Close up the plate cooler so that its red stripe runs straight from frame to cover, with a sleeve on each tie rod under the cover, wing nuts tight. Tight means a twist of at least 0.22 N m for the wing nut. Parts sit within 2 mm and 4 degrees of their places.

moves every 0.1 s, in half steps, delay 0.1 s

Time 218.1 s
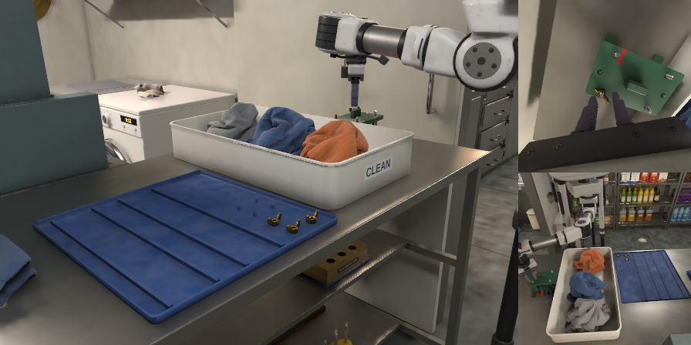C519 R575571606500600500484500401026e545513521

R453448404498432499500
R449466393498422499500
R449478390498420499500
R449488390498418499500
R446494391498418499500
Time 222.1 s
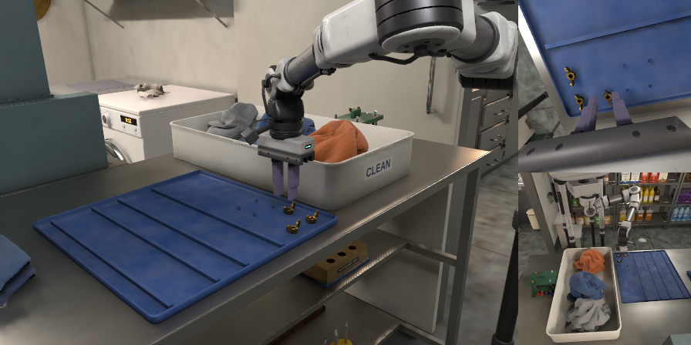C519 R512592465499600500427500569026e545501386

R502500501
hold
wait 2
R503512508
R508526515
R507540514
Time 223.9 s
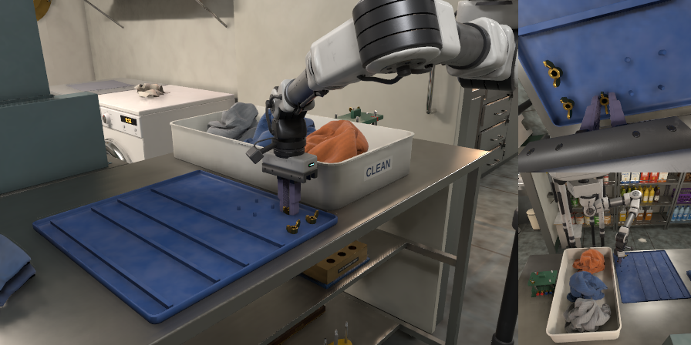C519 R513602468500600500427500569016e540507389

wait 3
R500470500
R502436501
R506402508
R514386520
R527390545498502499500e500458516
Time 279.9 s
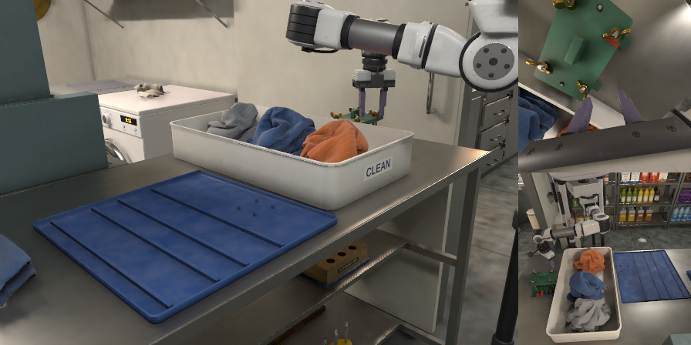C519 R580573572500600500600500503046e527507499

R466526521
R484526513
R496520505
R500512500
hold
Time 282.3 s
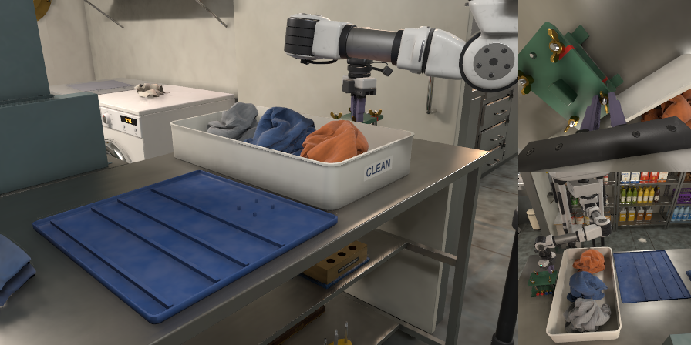C519 R572579576500600500526500404016e526513498

R501500498497578500500
R501500498497558500500
R501500498498542499500
R501500498500526500500
hold
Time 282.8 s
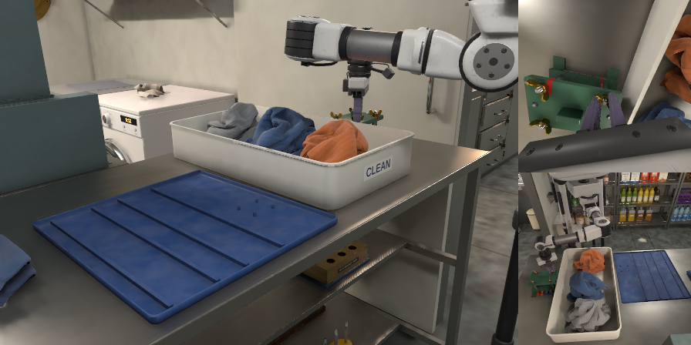C519 R572579576500600500465500406015e526514499

hold
R498500499500502500514
R498500499500502500512
hold
hold
hold
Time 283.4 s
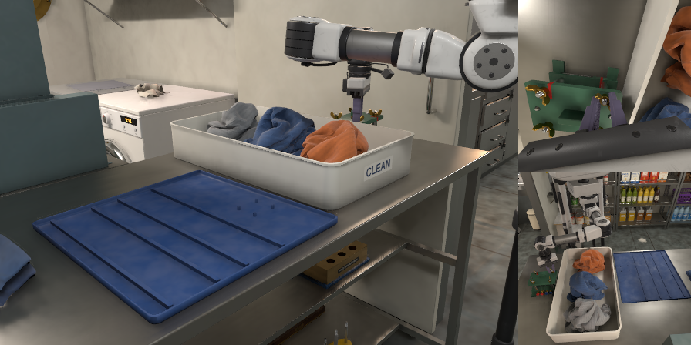C519 R572579576500600500461500408025e526515498

hold
R502496501
R501476498
R501452498
R500428500
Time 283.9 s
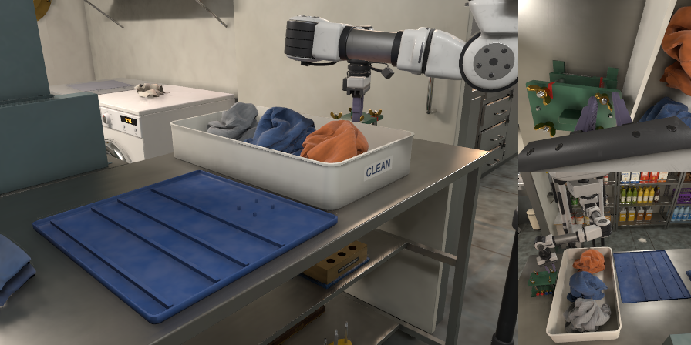C519 R572577576500600500460500408027e526514498

R500412500
R500406500
R500412500
R500428500
R502450501
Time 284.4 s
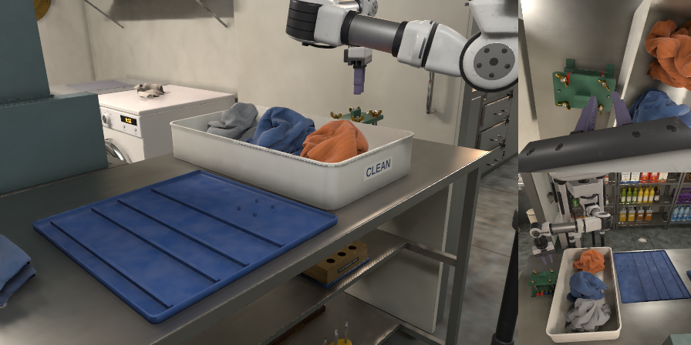C519 R572556576500600500460500408027e527503497

R502474501
hold
hold
R498500499
hold
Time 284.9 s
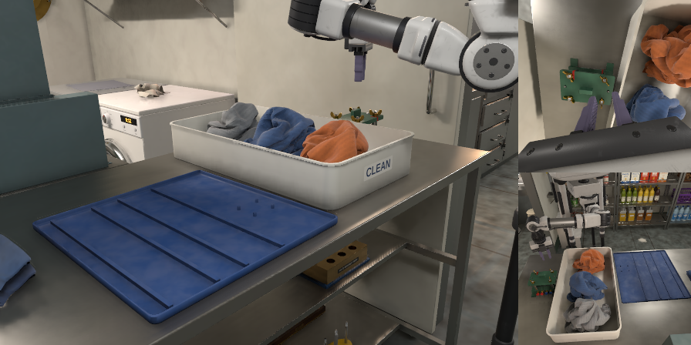C519 R572549576500600500460500408027e528500498

R500500500
hold
hold
hold
hold
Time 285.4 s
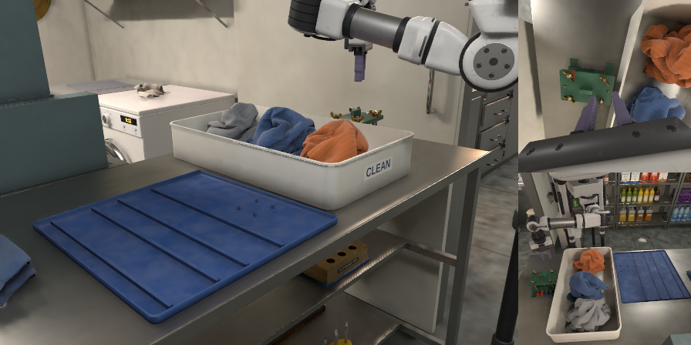C519 R572549576500600500460500408027e528500498

hold
hold
hold
hold
hold
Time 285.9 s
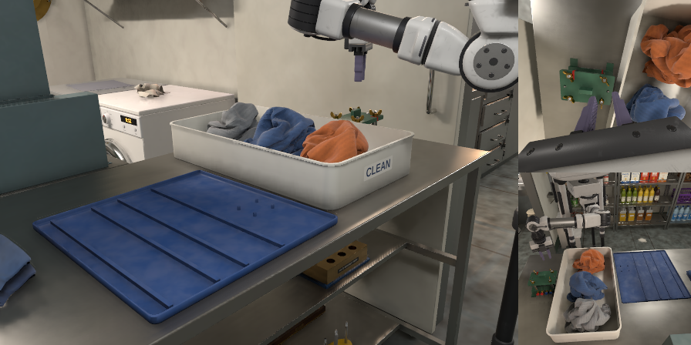C519 R572549576500600500460500408027e528500498

done
